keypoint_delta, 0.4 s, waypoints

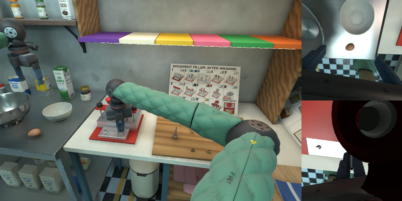R -141 490 599, 0 100 0, 97 0 23, 9. L -555 281 689, 0 100 0, 95 0 -32, 110. Base. Camera 551, 0 49 87, 100 -1 0

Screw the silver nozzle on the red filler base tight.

R501499500513501520488501481 L500500500 B500500500
